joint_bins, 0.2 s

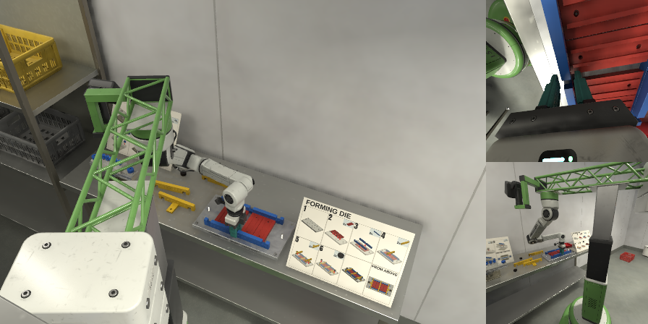R joints 0 49 113 122 -44 -96 -12, 360 -268 48, 0 0 -100, 89 -46 0, 30. Torso joints 601. Base. Camera -844 -316 1475, 76 1 -65, 0 -100 -1

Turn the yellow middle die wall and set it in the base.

128 128 125 131 126 124 127 81 129 128 128 128
